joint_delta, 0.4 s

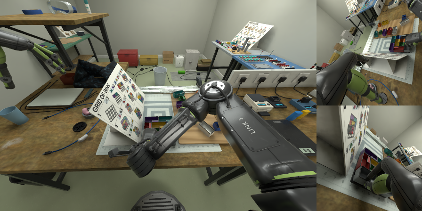R joints 92 -1 -113 123 45 -107 132, 355 30 52, 19 -8 -98, 97 -11 20, 0, tips 15 40 124, 17 52 126, 6 45 65, -10 42 57, -22 41 52. L joints 96 67 -43 96 108 -105 -7, 397 337 387, 0 0 -100, -69 72 0, 96, tips 15 12 123, 21 -106 124, 4 -106 125, -13 -107 122, -28 -104 102. Torso joints 467. Base. Camera 105 0 540, 72 -3 -69, -4 -100 0

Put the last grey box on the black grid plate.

R493499492496492503503500t501507498i502493498m500500500r500499501l500500500 B500500500
